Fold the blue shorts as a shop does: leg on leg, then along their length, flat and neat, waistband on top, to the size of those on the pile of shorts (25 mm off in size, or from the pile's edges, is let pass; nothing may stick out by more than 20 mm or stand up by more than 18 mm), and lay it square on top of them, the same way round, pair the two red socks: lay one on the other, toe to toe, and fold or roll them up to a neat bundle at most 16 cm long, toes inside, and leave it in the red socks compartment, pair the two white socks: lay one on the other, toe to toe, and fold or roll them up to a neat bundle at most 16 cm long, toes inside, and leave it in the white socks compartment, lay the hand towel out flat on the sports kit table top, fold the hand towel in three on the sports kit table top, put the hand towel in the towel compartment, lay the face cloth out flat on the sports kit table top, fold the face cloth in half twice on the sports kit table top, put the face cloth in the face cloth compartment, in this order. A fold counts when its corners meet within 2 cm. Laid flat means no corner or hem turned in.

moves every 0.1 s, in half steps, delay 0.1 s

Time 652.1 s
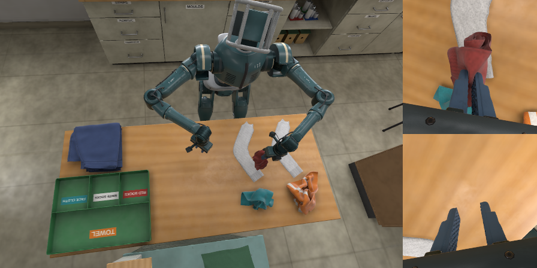C567 R522793348500600500421500561030e460739392 L609788335477597498597523512007e670727394

B500479500
B500477501
B500475501
B501474501
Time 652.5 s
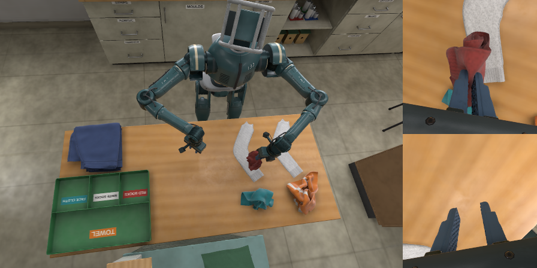C567 R513793347500600500421500561030e452739391 L601788334477597498597523512007e661727393

B501472500
B500471500
B500469500
B500468501
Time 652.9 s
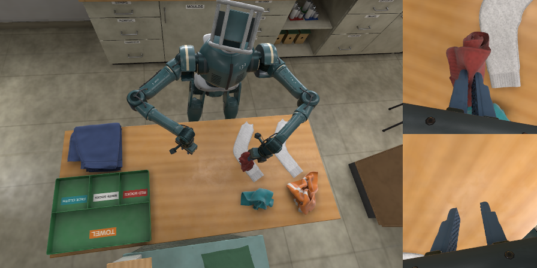C567 R502794345500600500421500561030e440739389 L589788332477597498597523512007e650727392

B500467501
B500466501
B500465501
B500464501
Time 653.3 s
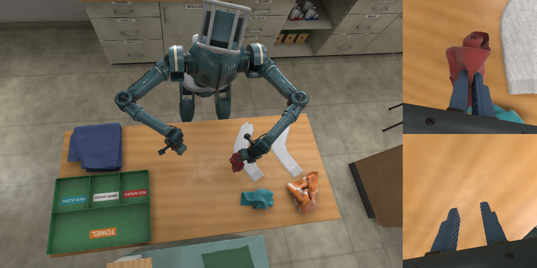C567 R488793344500600500421500561030e426739387 L576788331477597498596523512007e636727390

B500463500
B500462500
B501461501
B501460501
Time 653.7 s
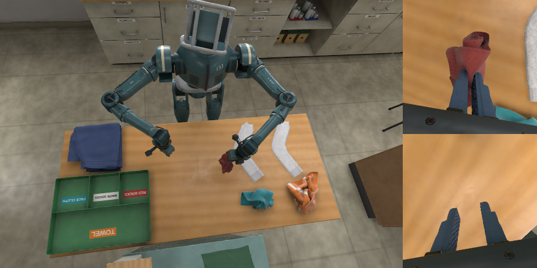C567 R473793342500600500421500561030e411739385 L560788329477597497596523512007e621727389

B500459501
B500459501
B500459501
B500459501
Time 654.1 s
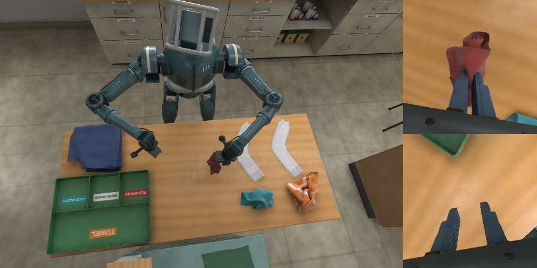C567 R456793340500600500420500560030e394739383 L544788327477597497596523513007e604727387

B500458501
B500458501
B500458500
B501459500
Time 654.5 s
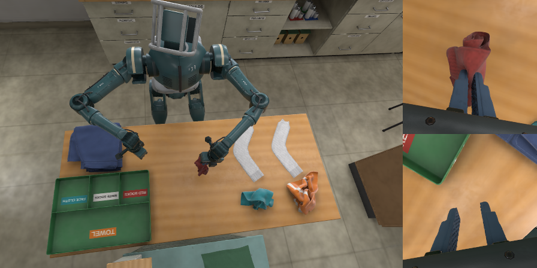C567 R439793337500600500420500560030e377739380 L526788325477597497596523513007e586727385

B501459501
B500459501
B500458501
L498498500 B500459501
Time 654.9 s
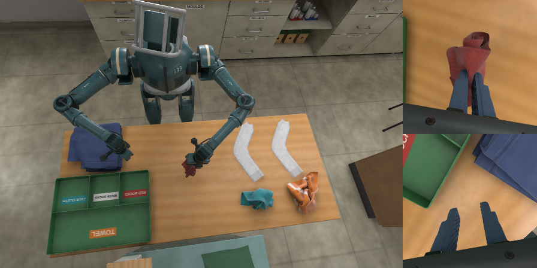C567 R422794335500600500420500560030e359739378 L509788323477597497596523513007e569727383

B500460501
B500461501
B500462501
B500462500
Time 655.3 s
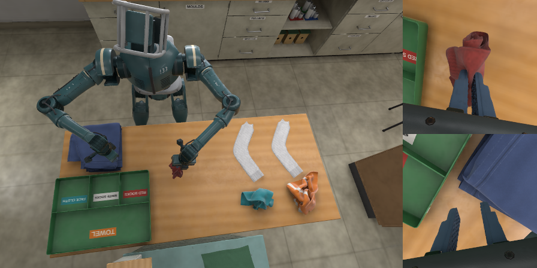C567 R405793333500600500420500560030e343739376 L492788321477597497596523513007e552727381

B500463500
B501464501
B501466501
B500467501
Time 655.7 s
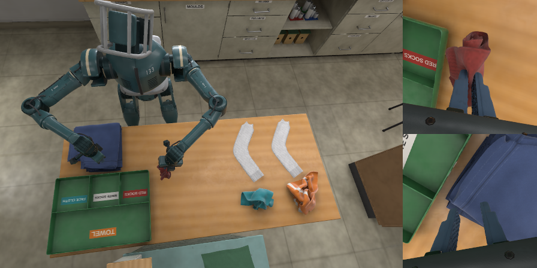C567 R389793331500600500420500560030e327739373 L477788319477597497596523514007e536727379

B500468500
B500469500
B500470501
B500471501
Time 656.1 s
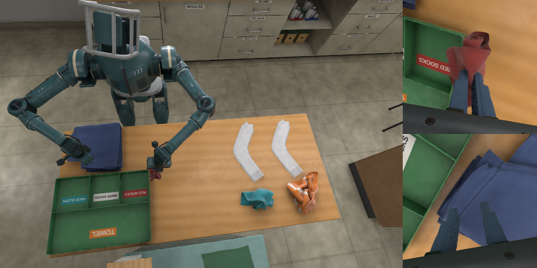C567 R376793329500600500420500560030e313739371 L463787317477597497596523514007e523727377

B500473501
B500475500
B500477500
B500479500
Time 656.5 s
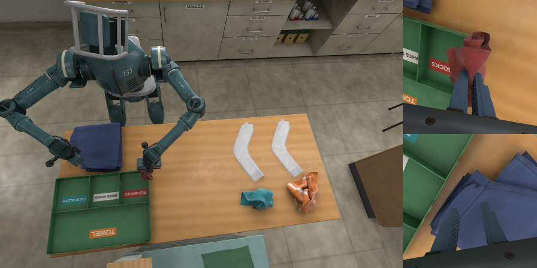C567 R365793327500600500420500559030e302739370 L452788316477597497596523514007e512727376

B500480501
B501482501
B501484500
B500485500
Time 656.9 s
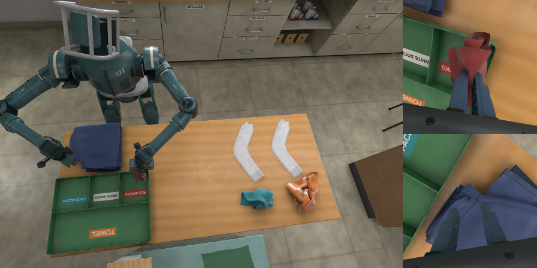C567 R356793326500600500419500559030e294739368 L444788315477597497596523514007e503727375

B500487500
B500489500
B500492500
B500494501
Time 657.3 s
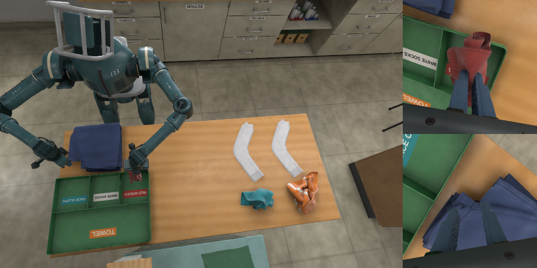C567 R351793325500600500419500559030e288739367 L438788314477597497596523514007e498727374

B500495500
hold
hold
hold
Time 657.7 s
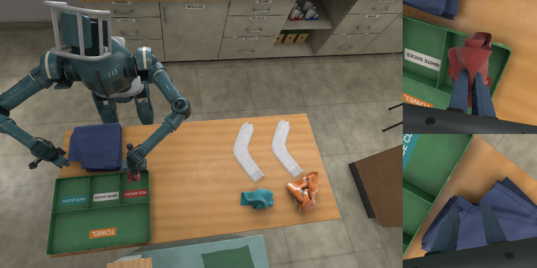C567 R349794325500600500419500559030e286739367 L436788314477597497596523514007e495727374

hold
hold
hold
hold
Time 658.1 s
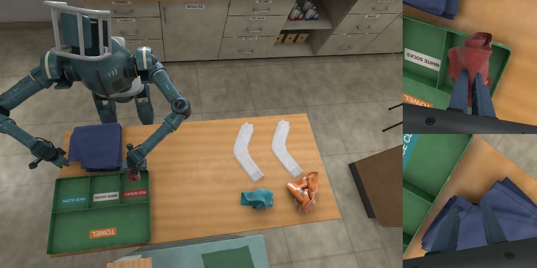C567 R349793325500600500419500559030e286739367 L436788314477597497596523514007e496727374

hold
hold
hold
hold
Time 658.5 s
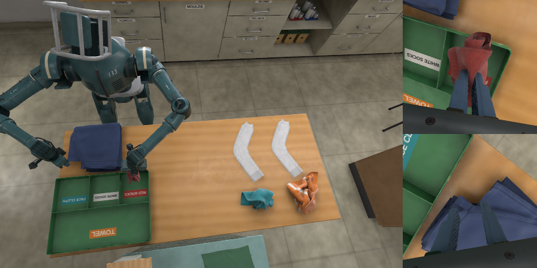C567 R349793325500600500419500559030e286739367 L436788314477597497596523514007e496727374

hold
hold
hold
hold
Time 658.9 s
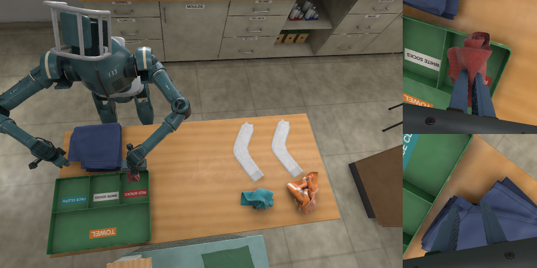C567 R349793325500600500419500559030e286739367 L436788314477597497596523514007e496727374

hold
hold
hold
hold
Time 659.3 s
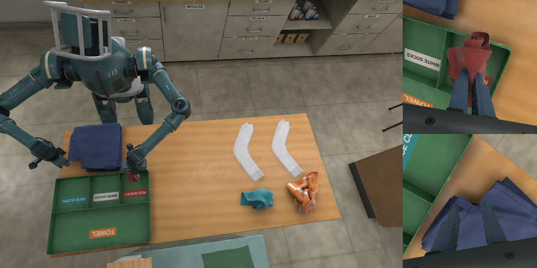C567 R349793325500600500419500559030e286739367 L436788314477597497596523514007e496727374

hold
hold
hold
hold
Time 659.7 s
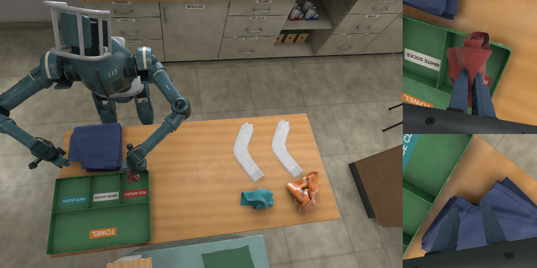C567 R349793325500600500419500559030e286739367 L436788314477597497596523514007e496727374

hold
hold
hold
L492500487
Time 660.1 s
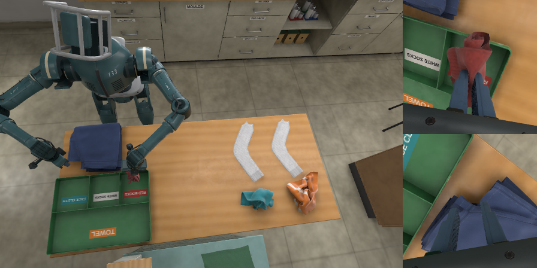C567 R349793325500600500419500559030e286739367 L436788314477597497596523514007e496727374

L482502475
L472504466500502498500
L469508463501502496500
L470510464
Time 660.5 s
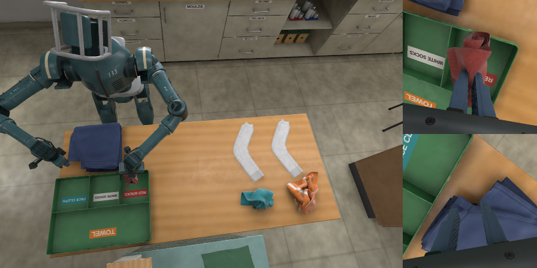C567 R349793325500600500419500559030e286739367 L433788309477597497596523514007e490728371

L472514468500502498500
L477516473
L480516477500502498500
L483522483
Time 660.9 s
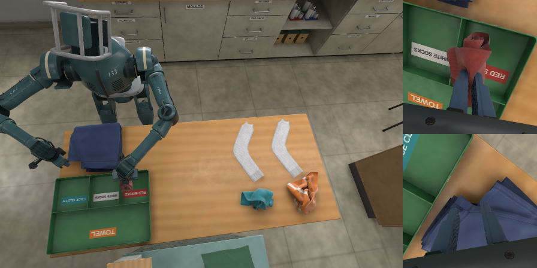C567 R349793325500600500419500559030e286739367 L427791302479598498597521512007e480730366

L486530486
L488538488
L492542487
L495546493
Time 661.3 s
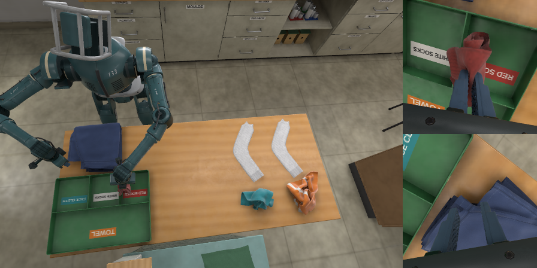C567 R349793325500600500419500559030e286739367 L424797299480598499597520512007e474734364

L500546500498500502500
L505548503497500507500
L511546502498500511500
L514540502500500510500
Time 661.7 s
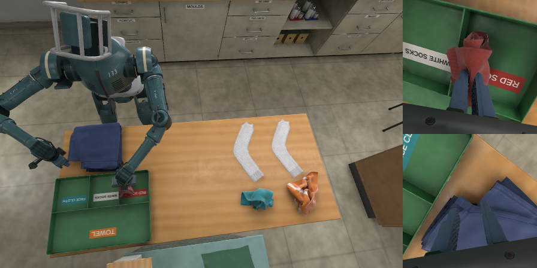C567 R349793325500600500419500559030e286739367 L424807298478597498597522511007e473740364

L520536501500498510500
L527532502498498512500
L535532502498500512500
L537530502498500511500
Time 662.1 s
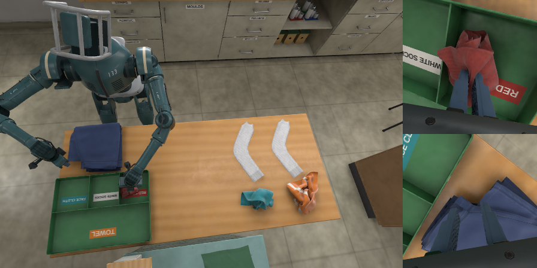C567 R349793325500600500419500559030e286739367 L428815299470595497595530512007e478745366

L533532503499500508500
L527530502499500508500
L522528500499500508500
L518522501499500506500
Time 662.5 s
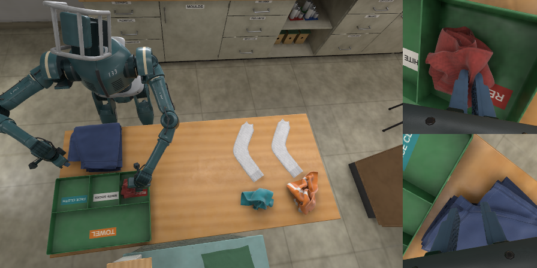C567 R349793325500600500419500559030e286739367 L435821299463593496592537511007e482750368

L515516504
L509510503
L504504501500500500500
hold
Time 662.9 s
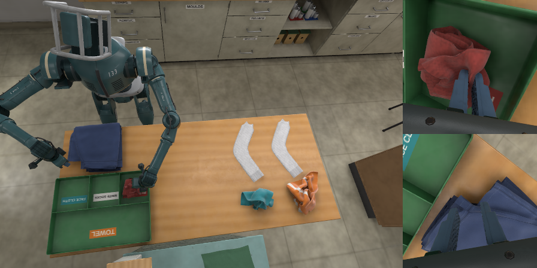C567 R349793325500600500419500559030e286739367 L438825300460592496591540511007e484753370

hold
hold
hold
hold
L500502500
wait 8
L500502500500500500519
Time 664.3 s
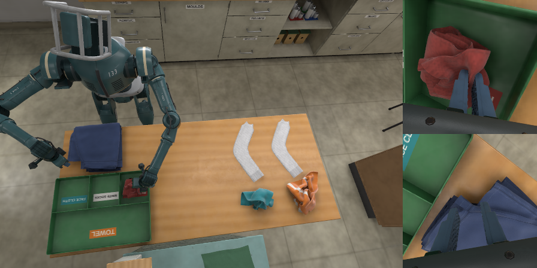C567 R349793325500600500419500559030e286739367 L438825300460592496591540511007e484753370

hold
hold
hold
hold
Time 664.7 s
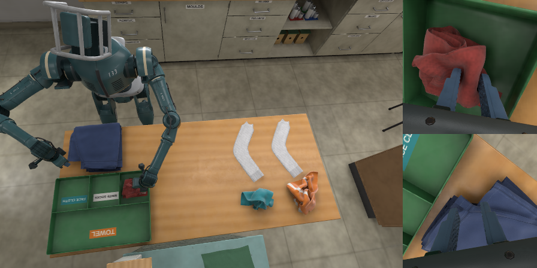C567 R349793325500600500419500559030e286739367 L438825300460592496591540511026e484753370

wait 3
L498500498
hold
hold
L500500500
hold
L500498500
L504492501501500492500
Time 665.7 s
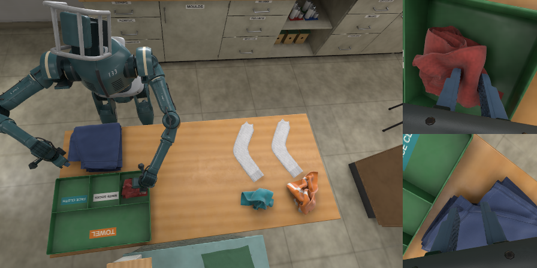C567 R349793325500600500419500559030e286739367 L437825300460592496591540511026e484753370

L511484502501498484500
L515474504503498481500
L519470505503500481500
L515470504503500483500
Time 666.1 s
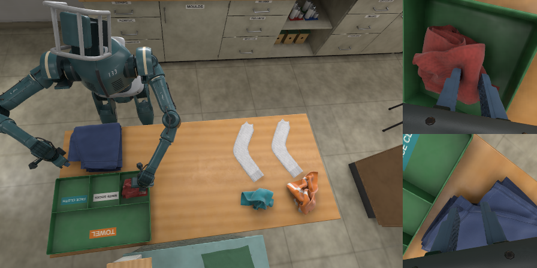C567 R349793325500600500419500559030e286739367 L439822300469595496594531512026e484749369

L510468500502500486500
L504466501502500488500
L498462502502500489500
L493464505503500491500
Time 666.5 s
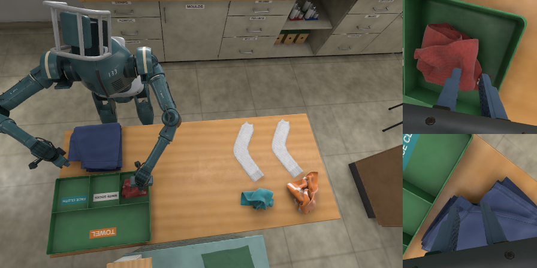C567 R349793325500600500419500559030e286739367 L442815300479598498597521512026e484743368

L490466504500500490500
L485472505500500490500
L479474506502500489500
L475476508503500491500
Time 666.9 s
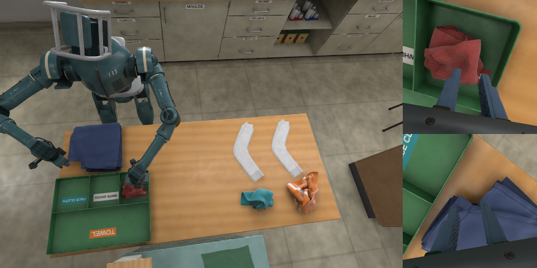C567 R349793325500600500419500559030e286739367 L440808301486599498598514512026e483738367

L475478508501502492500
L481484507501500494500
L487486504501500496500
L492492503
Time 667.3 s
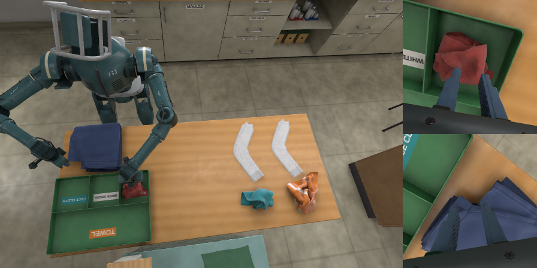C567 R349793325500600500419500559030e286739367 L435803303492600499599508512026e479734365

hold
hold
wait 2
B500502501
B500506501
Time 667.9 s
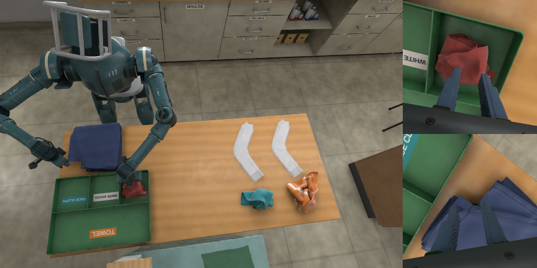C567 R349793325500600500419500559030e286739367 L434802303493600500599507512026e478734365

B500509502
B500512503
B500515504
B499518505
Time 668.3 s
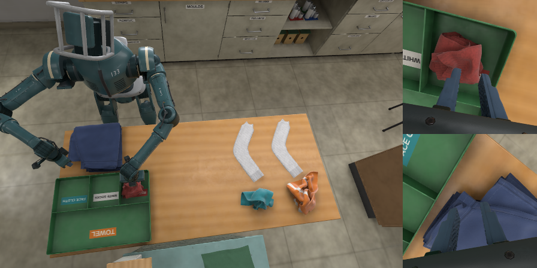C567 R353793325500600500419500559030e290739367 L438802304493600500599507513026e482734366

B499520506
L500500500 B499523506
B500525506
B500527507
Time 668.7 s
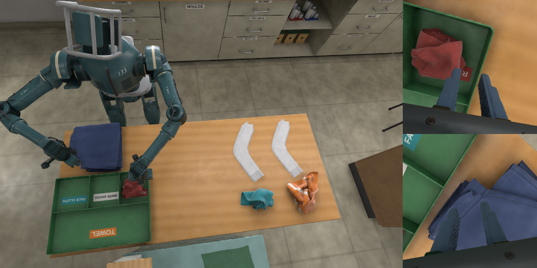C567 R363793326500600500418500558030e299739367 L449802306493600500599507514026e492734369

B500529508
B499532509
B499534509
B499536509
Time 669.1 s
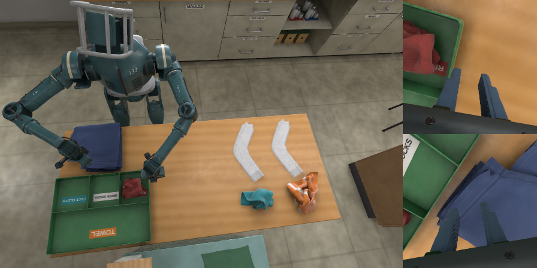C567 R378794327500600500417500556030e313739366 L464802309493600500598507517026e506734373

B499537509
B499537510
B499539511
B499539511
